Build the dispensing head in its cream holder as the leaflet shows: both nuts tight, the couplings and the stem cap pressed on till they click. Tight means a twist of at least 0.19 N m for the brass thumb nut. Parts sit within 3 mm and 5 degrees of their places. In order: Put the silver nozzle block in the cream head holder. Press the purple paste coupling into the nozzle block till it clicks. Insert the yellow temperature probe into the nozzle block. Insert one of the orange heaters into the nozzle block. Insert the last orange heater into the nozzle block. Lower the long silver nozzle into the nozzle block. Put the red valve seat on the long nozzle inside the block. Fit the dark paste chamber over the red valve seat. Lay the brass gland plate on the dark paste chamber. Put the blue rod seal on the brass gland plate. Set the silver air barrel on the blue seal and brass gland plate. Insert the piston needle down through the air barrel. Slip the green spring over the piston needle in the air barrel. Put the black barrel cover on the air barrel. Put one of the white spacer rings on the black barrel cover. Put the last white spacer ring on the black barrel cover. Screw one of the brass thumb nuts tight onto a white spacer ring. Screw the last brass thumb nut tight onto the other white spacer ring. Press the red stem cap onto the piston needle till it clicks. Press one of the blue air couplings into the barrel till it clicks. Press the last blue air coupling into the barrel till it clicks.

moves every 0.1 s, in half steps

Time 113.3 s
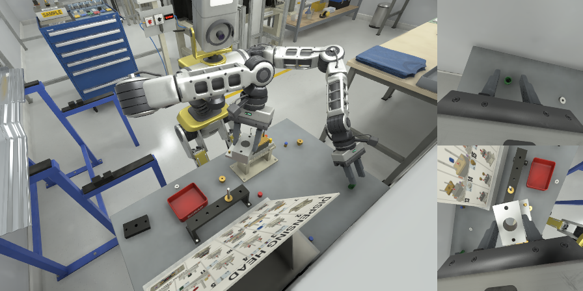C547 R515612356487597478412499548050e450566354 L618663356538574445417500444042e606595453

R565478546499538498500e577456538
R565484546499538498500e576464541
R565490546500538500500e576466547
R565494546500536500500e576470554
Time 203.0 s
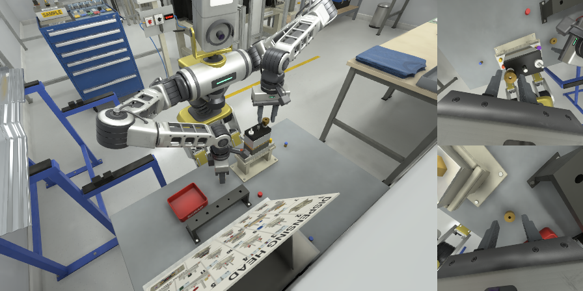C547 R495666367500600500508500400049e431584348 L536621393500600500401500486035e580553448

L500500500500392500500
L500500500500392500500
L500498500500392500500e461466517
L500498500500392500500
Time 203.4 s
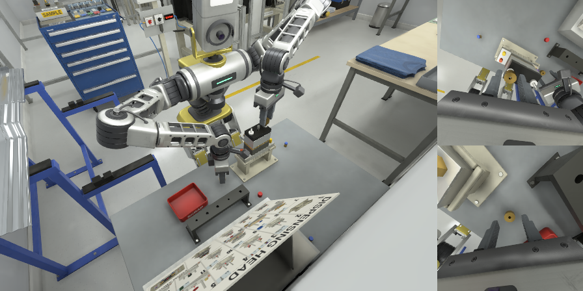C547 R495666367500600500508500400049e431584348 L536621393500600500441500419035e573546451

L500500500500392500500
L500500500500392500500e473482508
L500500500500392500500e490492503
L500500500500400500500
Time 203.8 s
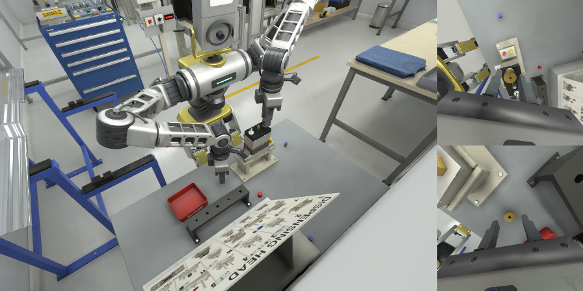C547 R495666367500600500508500400049e431583348 L536621393500600500517500401035e567542453

L500500500500436500500
hold
hold
hold
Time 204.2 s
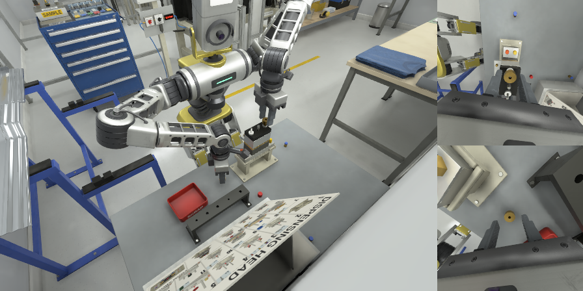C547 R495666367500600500508500400049e431583348 L536621393500600500544500410035e565540454

L500500500500500500465
hold
hold
hold
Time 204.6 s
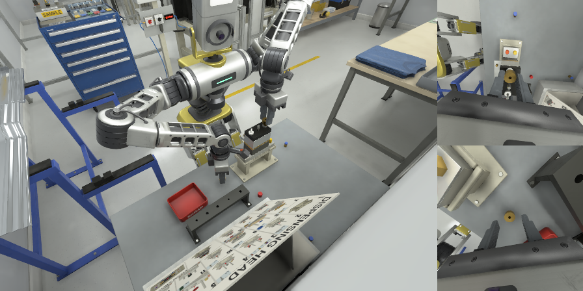C547 R495666367500600500508500400049e431583348 L536621393500600500544500410025e565540454

L500500500500524500500
L500500500500568500500
L500500500500598500500
L500500500500608500500
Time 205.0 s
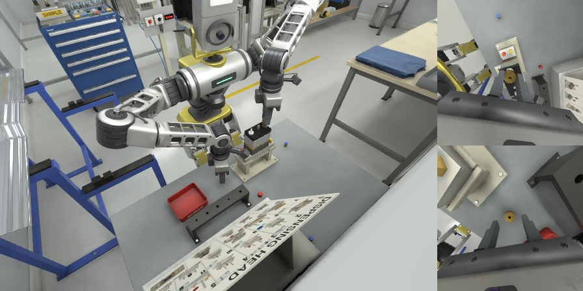C547 R495666367500600500508500400049e431583348 L536621393500600500494500400025e570544452

L500500500500608500500
L500500500500608500500
L500500500500608500500
L500500500500610500500
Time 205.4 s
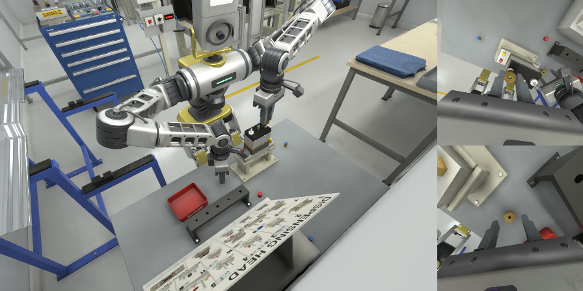C547 R495666367500600500508500400049e431583348 L536621393501600499431500428025e579551449

L500500500502610499500
L500500500502608499500
L500500500500608500500e521530487
L500500500500608500500
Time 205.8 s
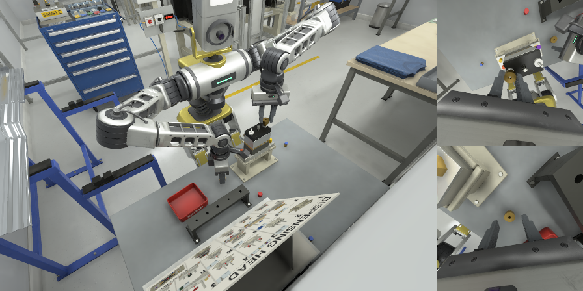C547 R495666367500600500508500400049e431583348 L536621393500600499401500510025e584558446

L500502500500610500500
L500500500500610500500
L500500500500608500500e513528488
L500500500502608499500
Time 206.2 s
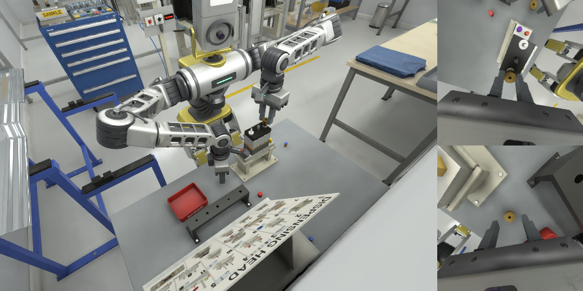C547 R495666367500600500508500400049e431583348 L536621393500600499431501572025e588565443

L500502500502610499500
L500502500500610500500e509528489
L501502502501608502500
L500500500500608500500
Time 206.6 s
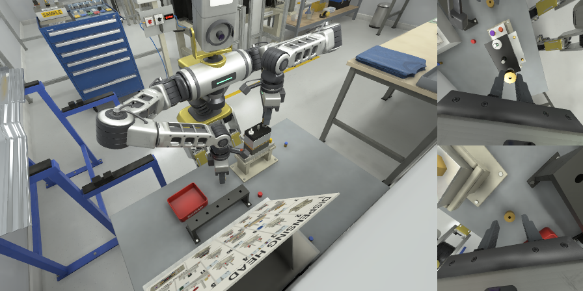C547 R495666367500600500508500400049e431584348 L536621393500600500513500599023e590571440

L500500500500586500500
L500500500500544500500
hold
hold
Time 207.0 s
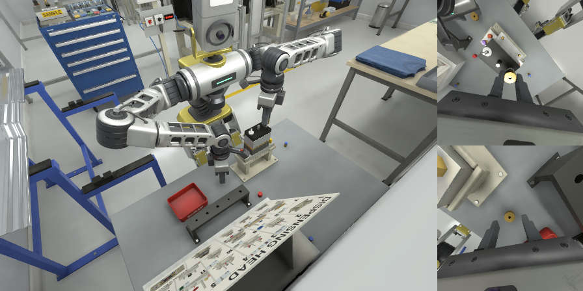C547 R495666367500600500508500400049e431584348 L536621393500600500541500591023e591575439

L500500500500520500500
L500500500500536500500
L500500500500530500500
Le501496502
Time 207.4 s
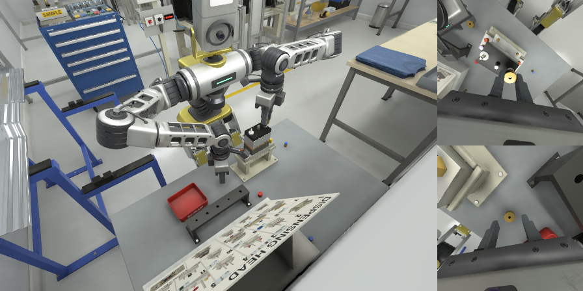C547 R495666367500600500508500400049e431584348 L536621393500600500555500583023e591576438

hold
hold
L500500500500500500511
hold
